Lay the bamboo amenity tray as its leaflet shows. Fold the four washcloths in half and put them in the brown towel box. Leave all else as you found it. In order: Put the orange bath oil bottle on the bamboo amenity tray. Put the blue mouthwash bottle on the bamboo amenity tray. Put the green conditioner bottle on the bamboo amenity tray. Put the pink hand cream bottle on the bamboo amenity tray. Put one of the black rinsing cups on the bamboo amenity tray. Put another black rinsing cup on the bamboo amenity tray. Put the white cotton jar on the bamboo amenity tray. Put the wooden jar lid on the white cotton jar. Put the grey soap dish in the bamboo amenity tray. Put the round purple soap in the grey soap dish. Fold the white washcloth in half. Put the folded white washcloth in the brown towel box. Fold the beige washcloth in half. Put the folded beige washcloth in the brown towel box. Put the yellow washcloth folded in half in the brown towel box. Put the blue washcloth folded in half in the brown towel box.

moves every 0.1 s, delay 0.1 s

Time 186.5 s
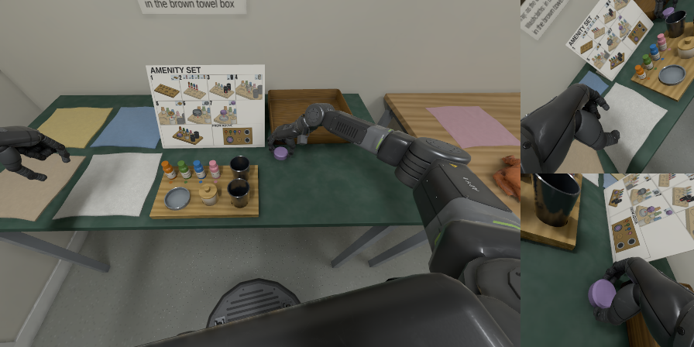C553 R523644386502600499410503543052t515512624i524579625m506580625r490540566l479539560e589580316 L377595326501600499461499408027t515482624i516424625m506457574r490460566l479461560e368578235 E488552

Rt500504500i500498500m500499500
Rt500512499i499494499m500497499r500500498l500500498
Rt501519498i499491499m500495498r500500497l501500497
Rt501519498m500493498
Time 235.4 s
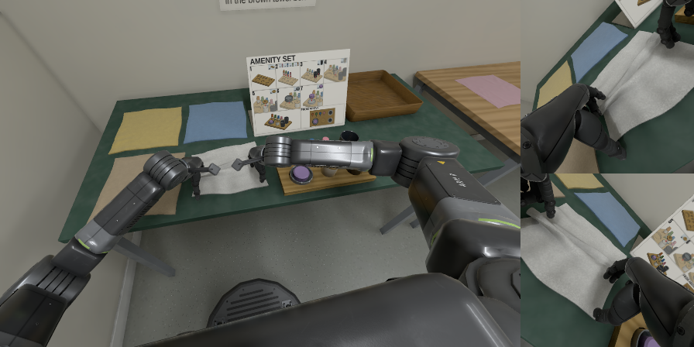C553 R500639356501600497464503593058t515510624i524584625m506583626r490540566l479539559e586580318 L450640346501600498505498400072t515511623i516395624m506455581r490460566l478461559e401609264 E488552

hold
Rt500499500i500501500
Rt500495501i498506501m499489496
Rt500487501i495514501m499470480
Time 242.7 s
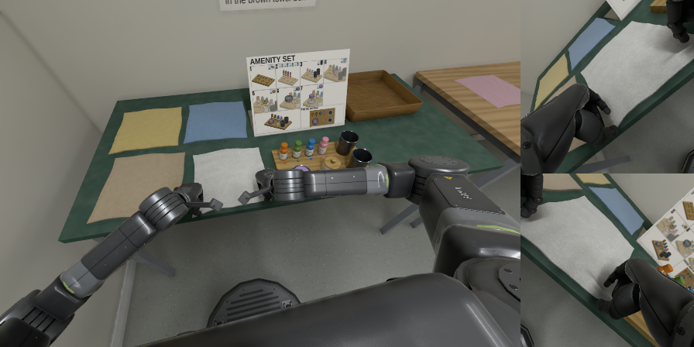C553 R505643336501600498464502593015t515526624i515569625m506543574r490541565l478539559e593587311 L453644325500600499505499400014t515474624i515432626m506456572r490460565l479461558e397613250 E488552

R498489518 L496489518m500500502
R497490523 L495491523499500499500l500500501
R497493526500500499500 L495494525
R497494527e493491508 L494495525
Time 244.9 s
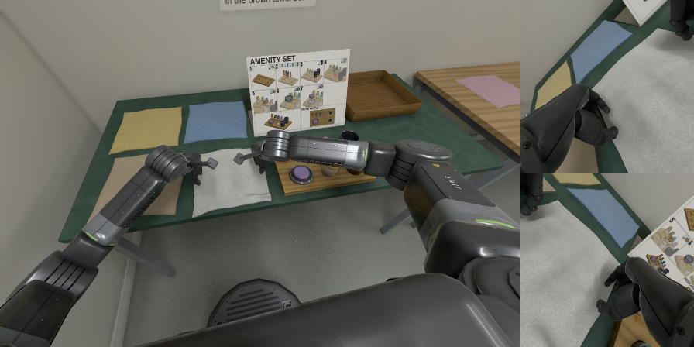C553 R501642364502600498464503593016t515525624i515569625m506543574r490541566l478539559e584583318 L448643353501600498505498400016t515475625i515431626m506456574r490460566l478461560e403609266 E488552

R500505494500500501500 L500503499
R500505494 L500503498
R500505495 L500503499
R500503497 L500502499
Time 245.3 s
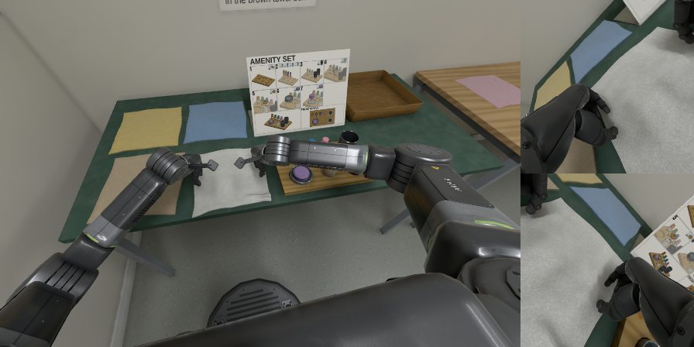C553 R501644362501600498464502593016t515525624i515569625m506543574r490541566l478539559e585584317 L448644353502600499505499400016t515475625i515431626m506456574r490460566l478461560e403610265 E488552

hold
hold
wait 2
R500500499 L500500499
R500502499 L500501499
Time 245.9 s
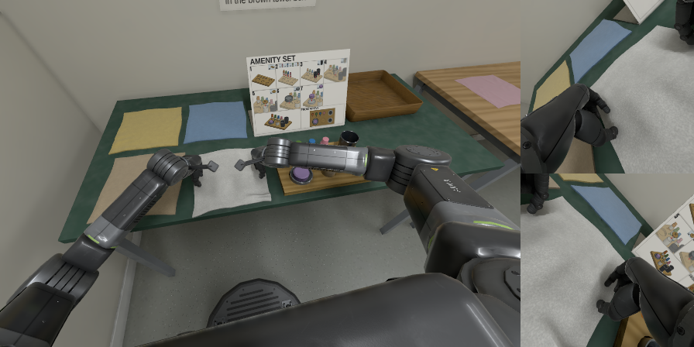C553 R501645361501600498464502593016t515525624i515569625m506543574r490541566l478539559e585585316 L448645353502600499505499400016t515475625i515431626m506456574r490460566l478461560e403610265 E488552

R500503499 L500502499
R500502499 L500502499
R500502499 L500502499
R500502499 L500502499
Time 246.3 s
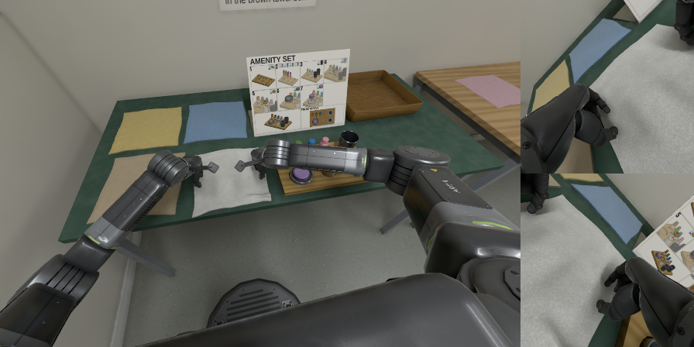C553 R501646361501600498464502593016t515525624i515569625m506543574r490541566l478539559e584585316 L448646353502600499505499400016t515475625i515431626m506456574r490460566l478461560e404610265 E488552

R500502499 L500502500
L500503500
R501502499i500500501 L501503499
Rt500500501
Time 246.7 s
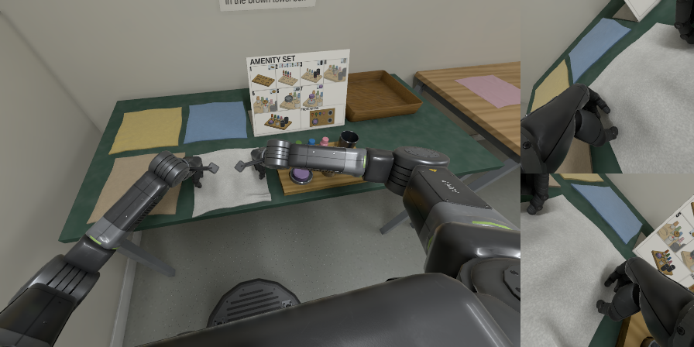C553 R501647362501600498464502593016t515525624i515569625m506543574r490541566l478539559e584586316 L447647354501600499505499400017t515475625i515431625m506457574r490460566l478461560e404610265 E488552

hold
R500503499 L500502499t501500500
Rt500499500
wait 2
Ri500501500
Rt500501500i500498500 Lt501499500i500501500
Rt500505500i500494500 Lt500495500i500505500
hold
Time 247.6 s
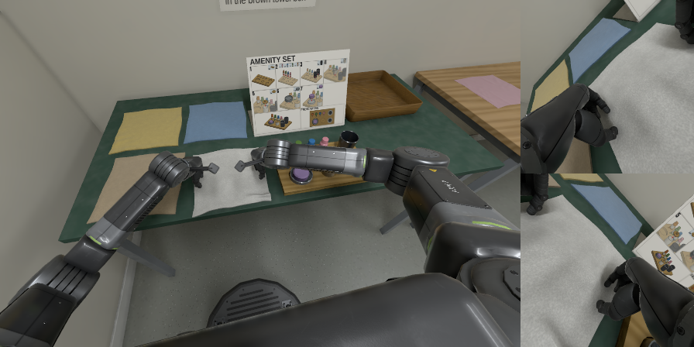C553 R501647362501600498464502593016t515525624i515568626m506543574r490541566l478539559e584586317 L448647354501600499505499400016t515475624i515431625m506456574r490460566l478461560e404611265 E488552

R501502499t500506500i501493500 Lt500494500i500506500
Rt501507499i501496499 Lt501493500i501508500
R501503499t501507498i502490497 Lt501493499i501508499
Rt501513496i502483495m500500498r500500498l501500498 L500503499t501493499i501503499
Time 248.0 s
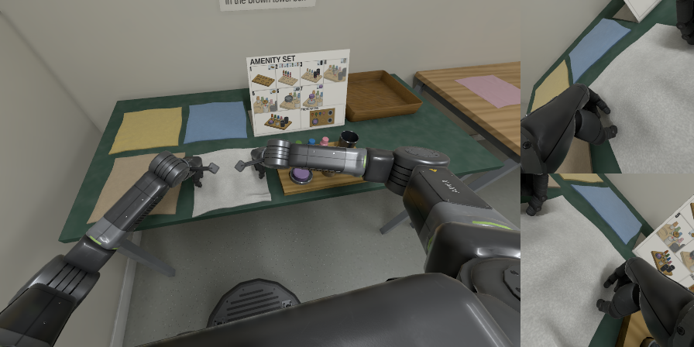C553 R501646362501600498464502593012t515527625i515567627m506543574r490541566l478539559e584586316 L448647354502600499505499400013t514472625i515433626m506456574r490460566l478461560e404611265 E488552

Rt501518494i503479493m500500497r500500497 Lt500493499
Rm500500497l501501497 Li500502499
Rm500500497r500500497 L500502498t500494500
Rt501511497m500500497r500500497l501500498 Lt500494499
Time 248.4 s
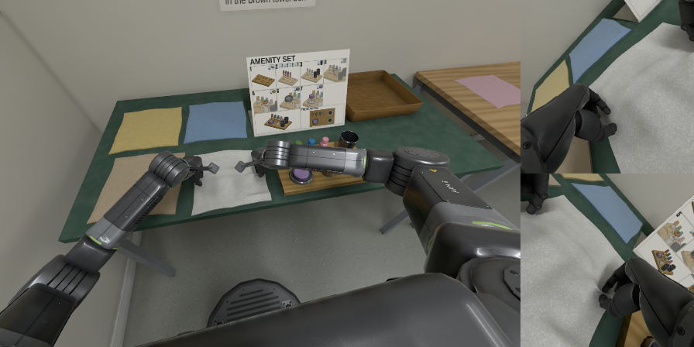C553 R501647361501600498464502593000t515536622i517553623m507543571r490541563l479540557e584586316 L448647354501600499505499400008t515468625i515433626m506456574r490460566l478461560e404611265 E488552

R500501500m500500497l500500498 Lt500493499
R500502500t501511497i502490497m500500497r500500497l500500498 Lt501494498i501506499
Rt501512496m500500497l500500498 Lt501488496i502513497m500500498r500500498l500500498
Ri502489496m500500497r500501497l500501498 Lt502483494i503519494m500500497r500500497l501500497
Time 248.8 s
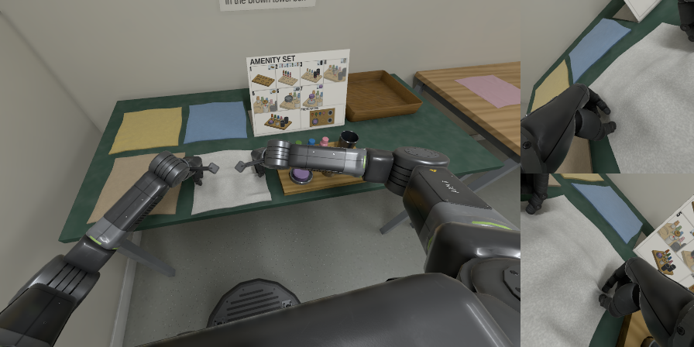C553 R501647362501600498464502593000t516536623i517553624m507543567r490541559l479540554e584586316 L447647354501600499505499400001t515463624i515436626m506456574r490460566l478461559e404611265 E488552

Rt501513496m500500497l500501498 Lt502484494i503518494m500500497
Ri501489496m500500497r500501498l500501498 Lm500500497r500500497l501499497
Rt501514496m500501498r500501498 Lm500500497r500500497
Rl500501499 Lm500500497l500500498
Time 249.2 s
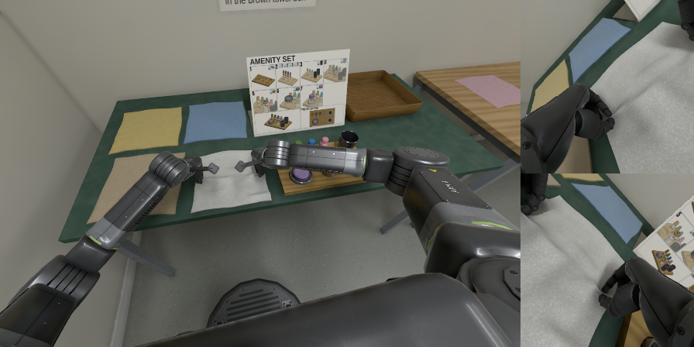C553 R501647362501600498464502593000t515535623i517553624m507544564r490542557l478541552e584586316 L447647354501600499505499400000t516458623i516441624m506456570r490460563l479460556e404611265 E488552

Rt501515495i502488495m500501499r499501499 Lm500500497r500500497l500500498
Lm500500497l500500498
R500502499 L501501499m500500497r500500497l500499498
R500500498r500501500 L501499499m500500497r500499497l500499498
R500498498 L501496500m500500497
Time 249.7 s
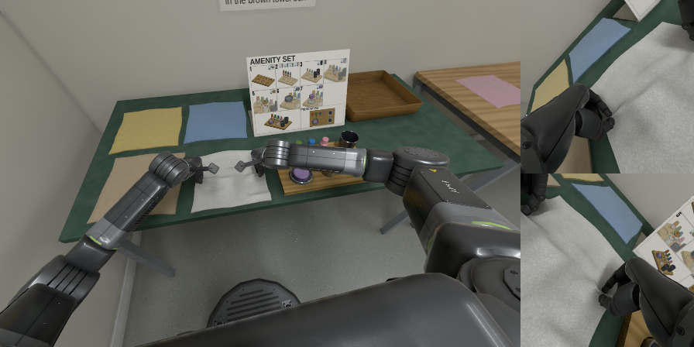C553 R501647362501600498464502593000t515535623i517553624m507545563r490542556l478542551e584586316 L447647354501600499505499400000t516458622i516441624m507456566r490460559l479460553e404611265 E488552

R500495499 L501493499500500500500m500499498l500499498
R500491500 L501490498m500499498r499499499
R501488499 L500487497
R500486499 L499485498r499498499
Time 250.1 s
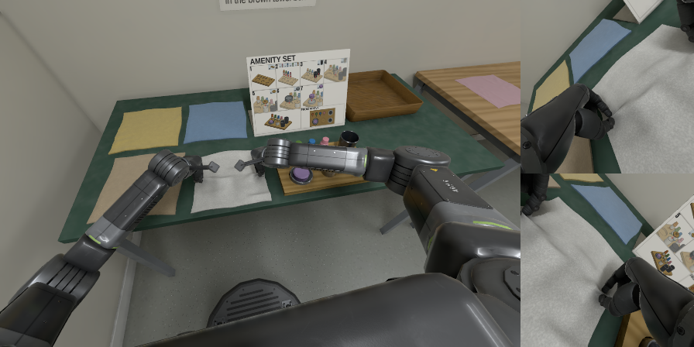C553 R501645361501600498464503593000t515536623i517553624m507545563r490543556l478542551e585585316 L448645353501600499505499400000t516458622i516441624m507455563r490459557l478458551e404610265 E488552

R500484499 L499484499
R500481500 L499483499
R501480500 L500481499
R500479499 L501479499
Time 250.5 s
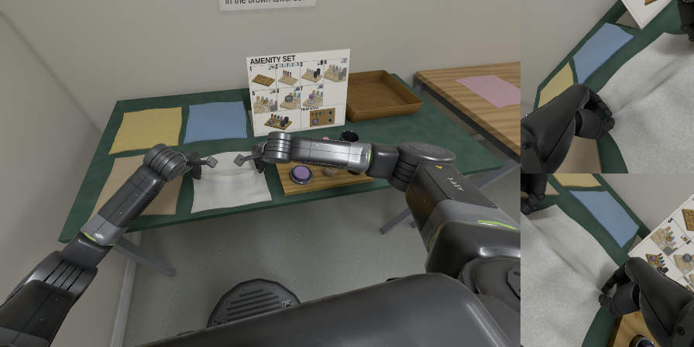C553 R501639361501600498464502593000t515536623i517553624m507545563r490543556l478542551e585583317 L448639353501600499505499400000t516458622i516441624m507455562r490457556l478458551e403609266 E488552

R500478498 L501478499
R500476499 L501478499
R500475499 L500476499
R500474499e501486505 L499476500
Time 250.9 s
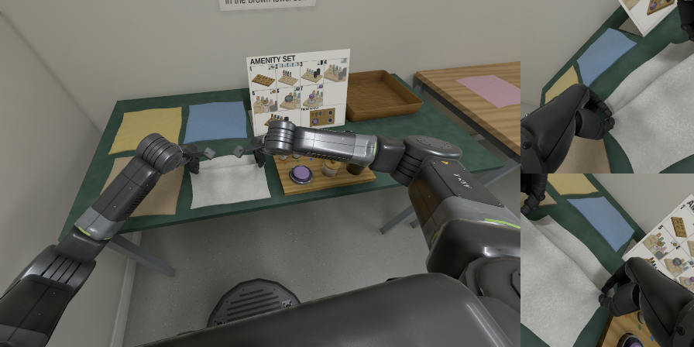C553 R501631361501600498464502593000t515536623i517553624m507545563r490543556l478542551e586580318 L448631353501600499505499400000t516458622i516441624m507455562r490457556l478458551e403606269 E488552

R500476498 L500476499
R499477498 L501476499
R499478498 L501477498
R499479499 L500479498
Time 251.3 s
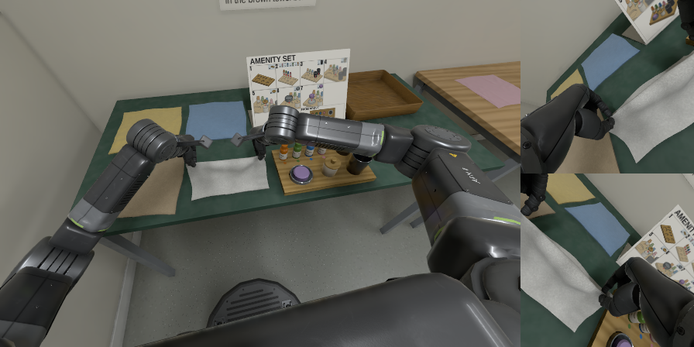C553 R501621361501600498464502593000t515536623i517553624m507545563r490543556l478542551e587575320 L448622353501600499505499400000t516458622i516441624m507455562r490457556l478458551e402603272 E488552

R499481500 L500481499
R500481500 L500481499
R501483499 L500483499
R502485499 L499483499
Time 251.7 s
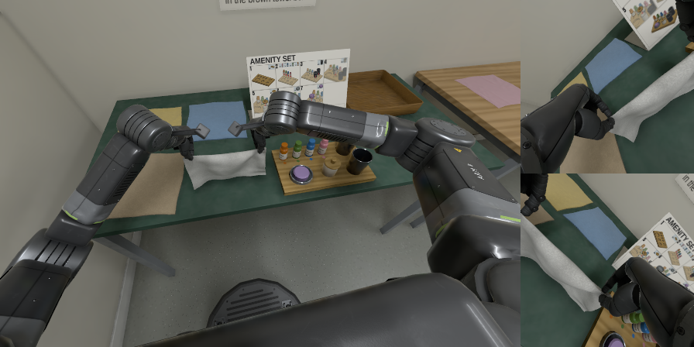C553 R501614361501600498464502593000t515536623i517553624m507545563r490543556l478542551e586571321 L448614353501600499505499400000t516458622i516441624m507455562r490457556l478458551e402600275 E488552

R501486499 L499485500
R501486500 L499486500
R500486499 L500488500
R500488499 L500490500
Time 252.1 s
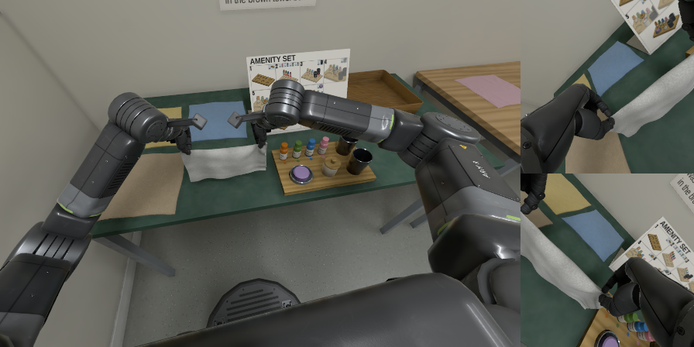C553 R502608361501600498464502593000t515536623i517553624m507545563r490543556l478542551e586569321 L448608353501600499505499400000t516458622i516441624m507455562r490457556l478458551e402598278 E488552

L500493500
hold
hold
R500499499
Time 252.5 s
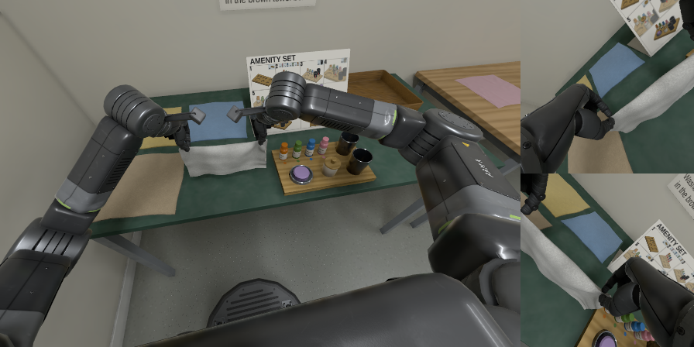C553 R502605361501600498464502593000t515536623i517553624m507545563r490543556l478542551e586568321 L448605353501600499505499400000t516458622i516441624m507455562r490457556l478458551e403596279 E488552

hold
hold
hold
hold
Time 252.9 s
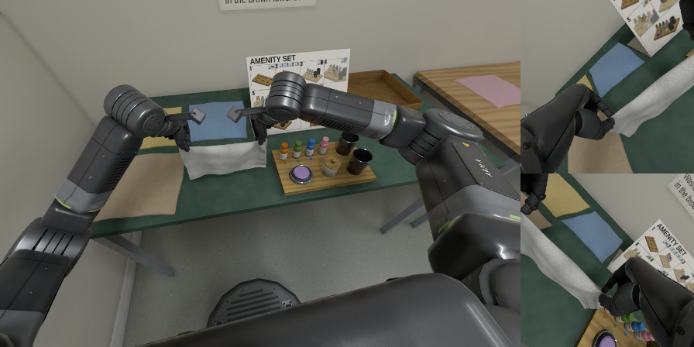C553 R502605361501600498464502593000t515536623i517553624m507545563r490543556l478542551e586568321 L448605353501600499505499400000t516458622i516441624m507455562r490457556l478458551e403596279 E488552

hold
hold
hold
hold
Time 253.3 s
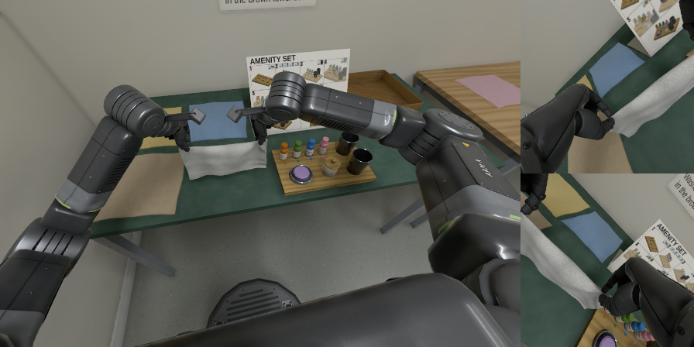C553 R502605361501600498464502593000t515536623i517553624m507545563r490543556l478542551e586568321 L448605353501600499505499400000t516458622i516441624m507455562r490457556l478458551e403596279 E488552

hold
hold
hold
hold
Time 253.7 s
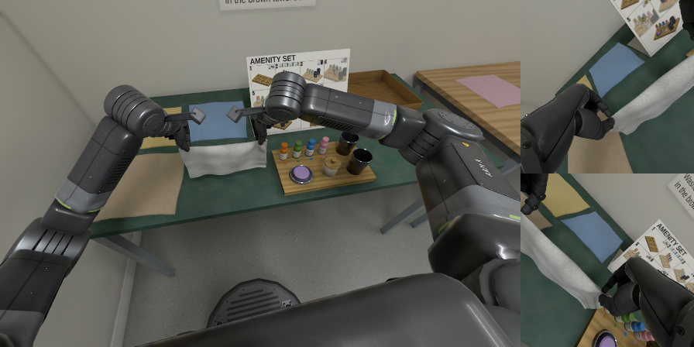C553 R502605361501600498464502593000t515536623i517553624m507545563r490543556l478542551e586568321 L448606353501600499505499400000t516458622i516441624m507455562r490457556l478458551e403596279 E488552

hold
R500493498503500501500 L500493497503500500500
R500487496506500502500e505494499 L501487494506500501500
R501479494509500503500 L501480493510500501500
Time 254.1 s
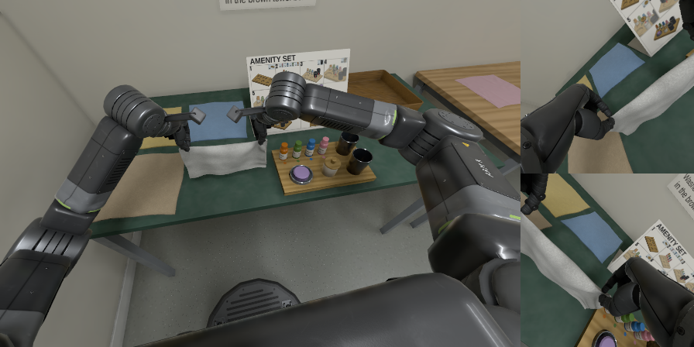C553 R502605361501600499464501593000t515536623i517553624m507545563r490543556l478542551e586568321 L448605353501600500505500400000t516458622i516441624m507455562r490457556l478458551e403596279 E488552

R501475493510501504500 L501477492511500501500e491497496
R501473493511500505500 L501473491512500500500e491496496
R500474493512500505500 L501472490513500500500
R500474493513500505500 L500472490513500501500
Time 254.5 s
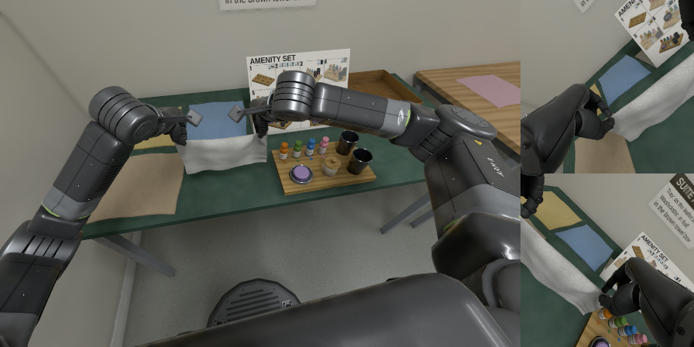C553 R502595359494599515464484592000t515536623i517553624m507545563r490543556l478542551e591565320 L448594351500599517505517402000t516457622i516441624m507455562r490457556l478458551e399595277 E488552

R500474493512500504500 L500474490513500501500
R501476493511500504500 L501476491512500501500
R501479494510500503500 L502479491510500501500
R500484495508500503500 L502482492508500500500
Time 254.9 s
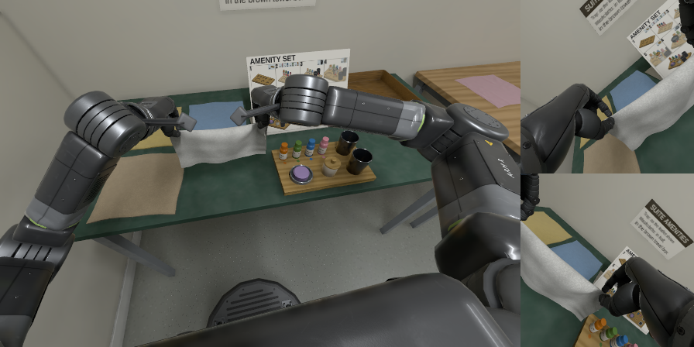C553 R501586358489595529466469589000t515536623i517553624m507545563r490543556l478542551e592564319 L448585349499595532505532406000t516457622i516441625m507455562r490457556l478458551e397595276 E488552

R499487495506500502500 L501486494506500500500
R499492496503500501500 L500493497504500500500
L500496498
hold
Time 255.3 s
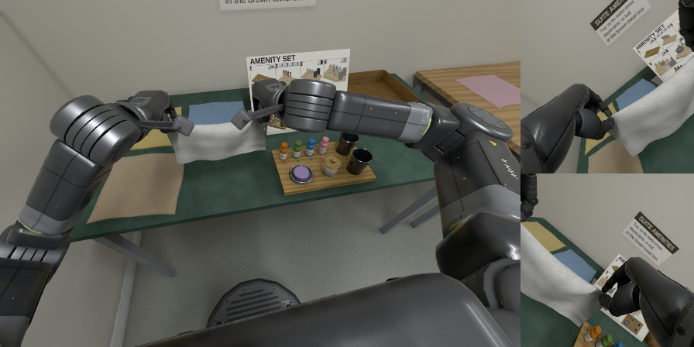C553 R501581357486592537467460586000t515536623i517553624m507545563r490543556l478542551e593563319 L449580347499591541505541409000t516457622i516441625m507455562r490457556l478458551e396595275 E488552

hold
hold
hold
B501498500
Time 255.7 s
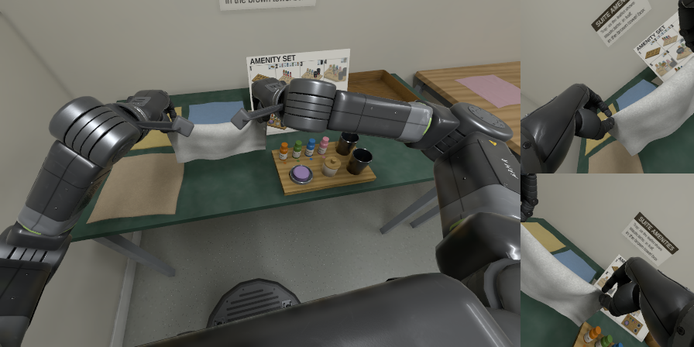C553 R501581357486592537467460586000t515536623i517553624m507545563r490543556l478542551e593563319 L449580347499591541505541409000t516457622i516441625m507455562r490457556l478458551e396595275 E488552

R500499499 B502494500
B504488499
B506482499
R504500500500500501500 B508477499
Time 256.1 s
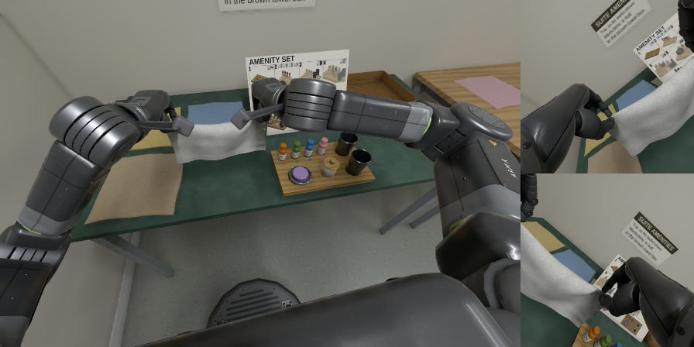C553 R501581357487592537467460586000t515536623i517553624m507545563r490543556l478542551e594563320 L449580347499591541505541409000t516457622i516441625m507455562r490457556l478458551e397595276 E488552

B509472499
R501499500 B511466498
B513462498
B515457498
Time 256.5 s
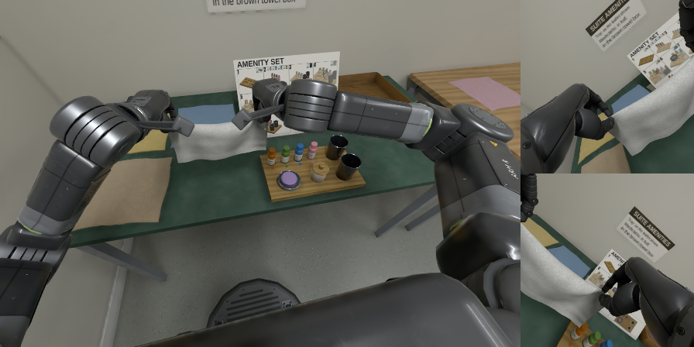C553 R501581357486592537467460586000t515536623i517553624m507545563r490543556l478542551e594564319 L449580347499591541505541409000t516457622i516441625m507455562r490457556l478458551e397595275 E488552

B516453498
B517449498
B518445498
B519442497
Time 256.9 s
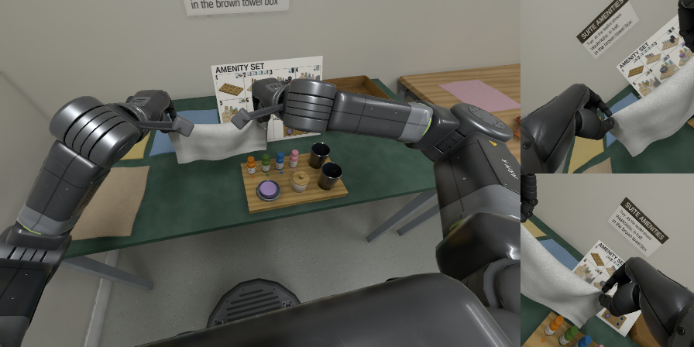C553 R501581357486592537467460586000t515536623i517553624m507545563r490543556l478542551e594563319 L449580347499591541505541409000t516457622i516441625m507455562r490457556l478458551e397595275 E488552

B520438497
B521436497
B522435497
B523433497
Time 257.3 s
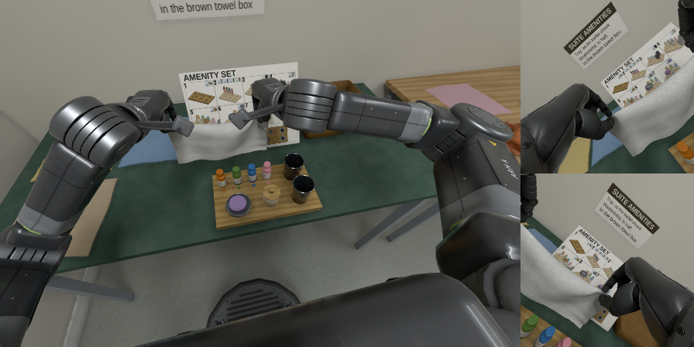C553 R501581357486592537467460586000t515536623i517553624m507545563r490543556l478542551e593563319 L449580347499591541505541409000t516457622i516441625m507455562r490457556l478458551e396595275 E488552

B523433497
B523432497
B523430497
B523431497
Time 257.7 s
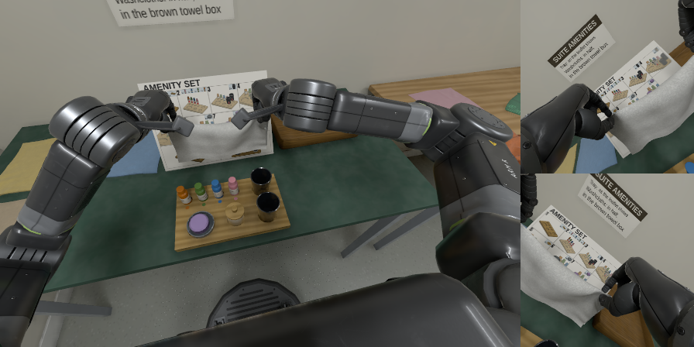C553 R501581357486592537467460586000t515536623i517553624m507545563r490543556l478542551e593563319 L449580347499591541505541409000t516457622i516441625m507455562r490457556l478458551e396595275 E488552

B522432496
B522433496
B522435497
B521439498
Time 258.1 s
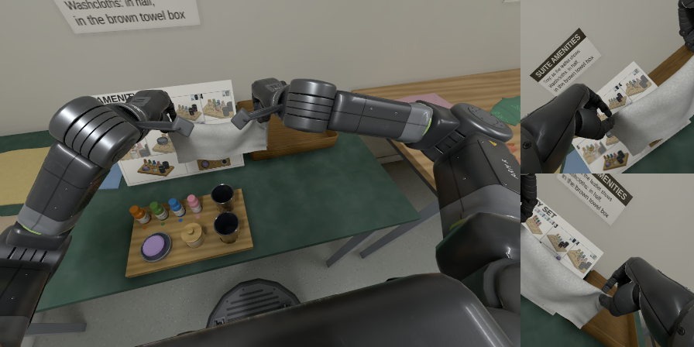C553 R501581357486592537467460586000t515536623i517553624m507545563r490543556l478542551e593563319 L449580347499591541505541409000t516457622i516441625m507455562r490457556l478458551e396595275 E488552

B519441497
B518443497
B518447498
B517451498
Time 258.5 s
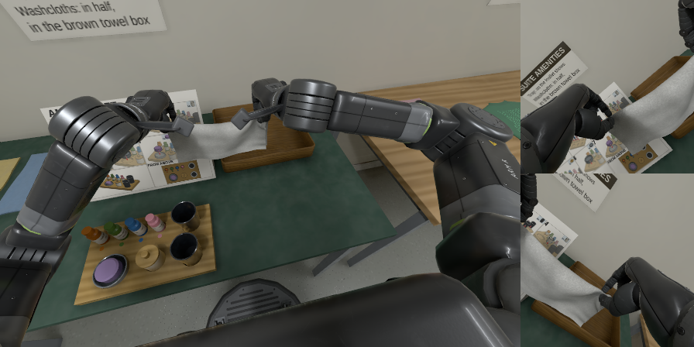C553 R501581357486592537467460586000t515536623i517553624m507545563r490543556l478542551e593563319 L449580347499591541505541409000t516457622i516441625m507455562r490457556l478458551e396595275 E488552

B515455498
B513459498
B512464498
B511469498
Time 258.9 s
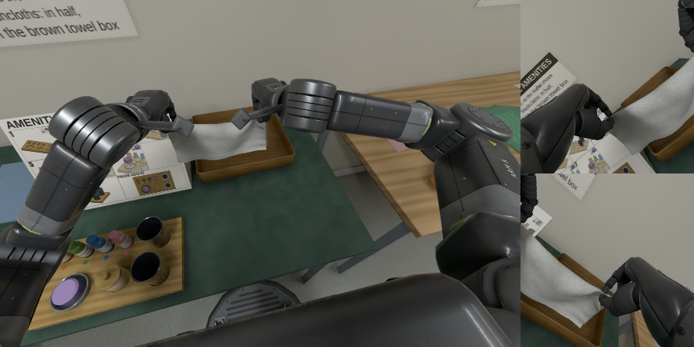C553 R501581357486592537467460586000t515536623i517553624m507545563r490543556l478542551e592563319 L448580347499591541505541409000t516457622i516441625m507455562r490457556l478458551e396595274 E488552

B509475499
B507480499
B505485500
B503491500
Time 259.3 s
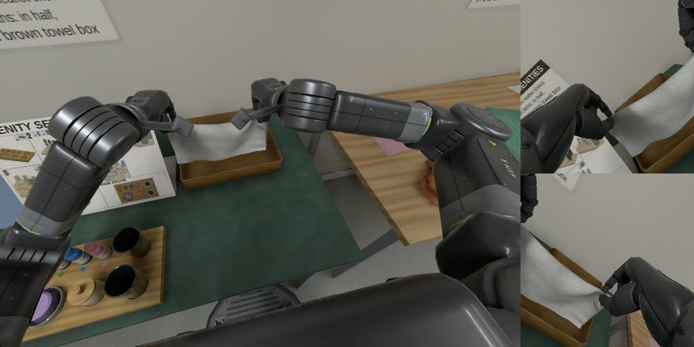C553 R501581357486592537467460586000t515536623i517553624m507545563r490543556l478542551e592563319 L448580347499591541505541409000t516457622i516441625m507455562r490457556l478458551e395595274 E488552

B501496500
hold
hold
hold
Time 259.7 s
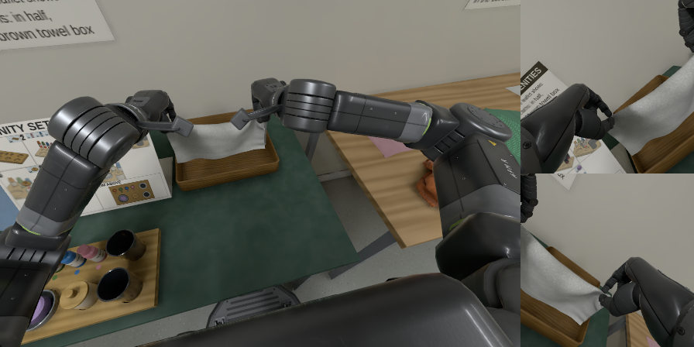C553 R501581357486592537467460586000t515536623i517553624m507545563r490543556l478542551e592563319 L448580347499591541505541409000t516457622i516441625m507455562r490457556l478458551e396595275 E488552

hold
hold
hold
hold
